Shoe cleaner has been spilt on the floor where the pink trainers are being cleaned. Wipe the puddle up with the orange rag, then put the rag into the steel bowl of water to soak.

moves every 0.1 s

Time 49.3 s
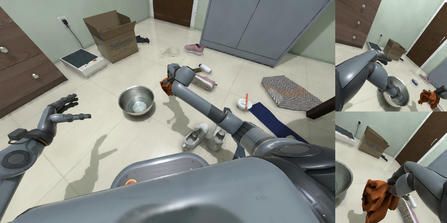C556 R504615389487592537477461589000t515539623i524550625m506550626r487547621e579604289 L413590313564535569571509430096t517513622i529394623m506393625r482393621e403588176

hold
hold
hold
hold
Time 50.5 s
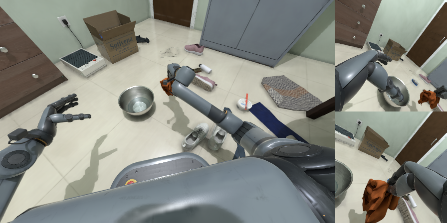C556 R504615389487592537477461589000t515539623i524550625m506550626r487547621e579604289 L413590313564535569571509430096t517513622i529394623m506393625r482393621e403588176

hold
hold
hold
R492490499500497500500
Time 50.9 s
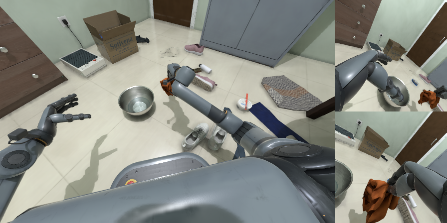C556 R504615389487592537477461589000t515539623i524550625m506550626r487547621e579604289 L413590313564535569571509430096t517513622i529394623m506393625r482393621e403588176

R484479497500494500500
R477470496500492500500
R473466496499490500500
R467468495499488500500e491483523
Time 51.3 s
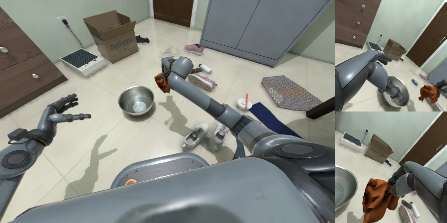C556 R494603388483592535467462586000t515539623i524550625m506550626r487547621e576600296 L413590313564535569571509430096t517513622i529394623m506393625r482393621e403588176

R463474494500488500500
R458483495500488500500
R453490495500488500500
R449496494500488500500
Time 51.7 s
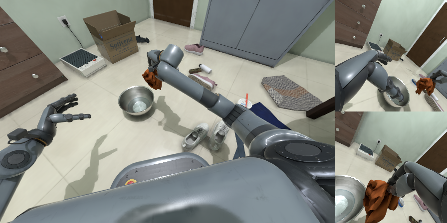C556 R476595385477592531451462579000t515539623i524550625m506550626r487547621e568594304 L413590313563535569571509430096t517513622i529394623m506393625r482393621e403587176

R448501493500488500500
R450506493500488500500
R454513494500488500500
R461525495499491500500
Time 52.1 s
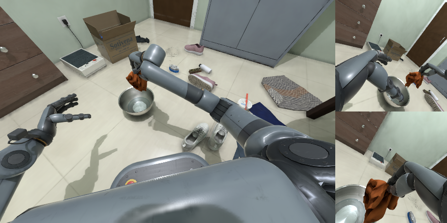C556 R453598382473593526437463568000t514539623i524550625m506550626r487547621e555591309 L413590313563535569571509430096t517513622i529394623m506393625r482393621e403587176

R469536496499496500500
R480544498500498500500
R491547500
R497548501500500500500e496512490
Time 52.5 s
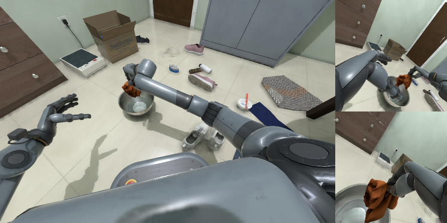C556 R444615381473593524434464566000t514539623i524550625m506550626r487547621e547594306 L413590313564535569571509430096t517513622i529394623m506393625r482393621e403587176

R498548500e495511490
R500546500
R501544498499500500500
R501539498
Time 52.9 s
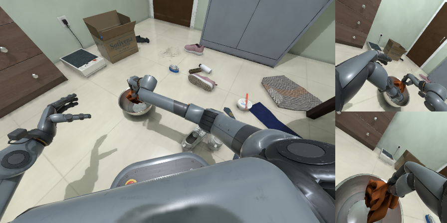C556 R443636381473594523434465566000t514539623i524550625m506551626r487547621e545599301 L413590313564535569571509430096t517513622i529394623m506393625r482393621e403587176

R500534498500501499500
R500532499
R499533500500500500500
R499534502
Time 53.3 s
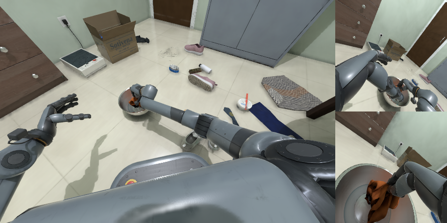C556 R443651380474594522434466567000t514539623i524550625m506551626r487547621e540602297 L413590313563535569571509430096t517513622i529394623m506393625r482393621e403587176

R499531502499500499500
R499525501
R500518500
R501509500
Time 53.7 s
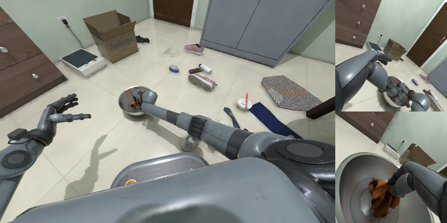C556 R443663381475594522433467567000t514539623i524550625m506551626r487547621e533601296 L413590313563535569571509430096t517513622i529394623m506393625r482393621e403587176

hold
hold
hold
hold
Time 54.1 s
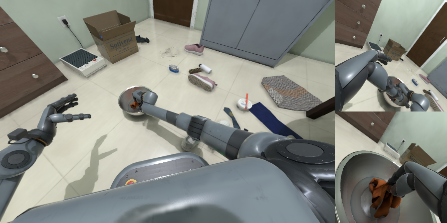C556 R443663381475594522433467567000t514539623i524550625m506551626r487547621e533601295 L413590313564535569571509430096t517513622i529394623m506393625r482393621e403587176

hold
hold
hold
Rt505525490i499485494m500491495r500503501
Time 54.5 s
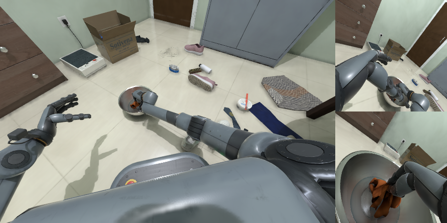C556 R443663381475594522433467567000t514539623i524550625m506551626r487547621e533601295 L413590313564535569571509430096t517513622i529394623m506393625r482393621e403587176

Rt503501500i501508502m500513502r499517505
Rt502466503i504541503m500542502r496546504
Rt503452500i505554499m500553499r495550500
Rt502458499i504546497m500542497
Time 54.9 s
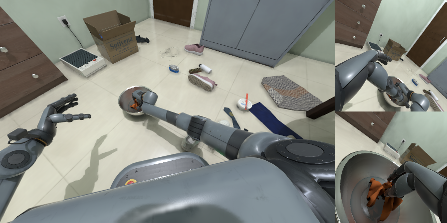C556 R443663381475594522433467567053t516515627i527583629m506585629r484586626e533601295 L413590313564535569571509430096t517513622i529394623m506393625r482393621e403587176

Rt501472495i502522495
Ri501508498m500508498r499510497
Rm500503499
hold
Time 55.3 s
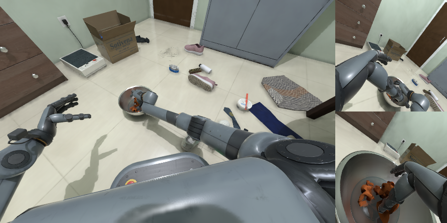C556 R443663381475594522433467567096t517488622i529605624m506607625r482606622e533601295 L413590313564535569571509430096t517513622i529394623m506393625r482393621e403587176

hold
hold
hold
hold
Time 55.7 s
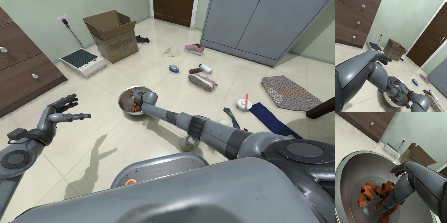C556 R443663381475594522433467567096t517487622i529606623m506607625r482607621e533601295 L413590313564535569571509430096t517513622i529394623m506393625r482393621e403587176

hold
hold
hold
hold
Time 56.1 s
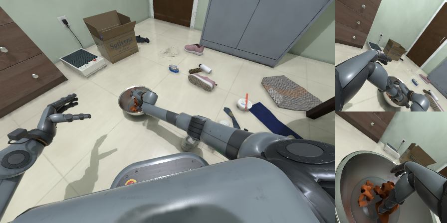C556 R443663381475594522433467567096t517487622i529606623m506607625r482607621e533601295 L413590313564535569571509430096t517513622i529394623m506393625r482393621e403587176

hold
R501492500
R502483499499500498500
R503473499497500497500
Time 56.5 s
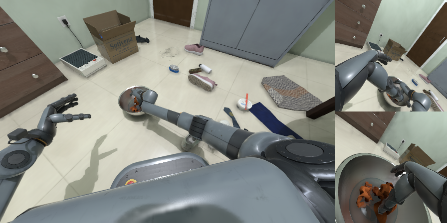C556 R444659381476595521433468567096t517487622i529606623m506607625r482607621e536601296 L413590313564535569571509430096t517513622i529394623m506393625r482393621e403587176

R503467499496500496500e519491515
R504462497496500496500e518489516
R505460495496500495500
R506459495496500495500
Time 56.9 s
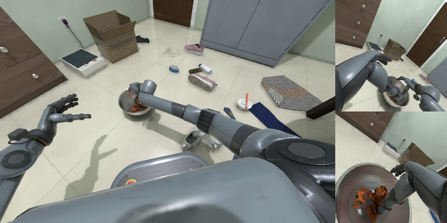C556 R446644379482597516432476569096t517487622i529606623m506607625r482607621e543598302 L413590313564535569571509430096t517513622i529394623m506393625r482393621e403588176

R507460494496500496500
R510459491
R513458488501499501500
R516460486504500504500
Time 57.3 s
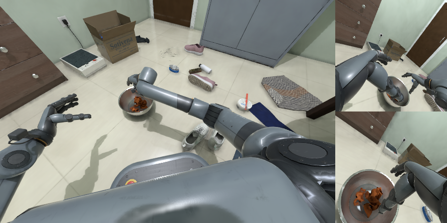C556 R450626375484598514431479569096t517487622i529606623m506607625r482607621e551595305 L413590313564535569571509430096t517513622i529394623m506393625r482393621e403588176

R517461484505500506500e530505495
R519463483505500507500
R520467483505500506500
R518475486504500505500
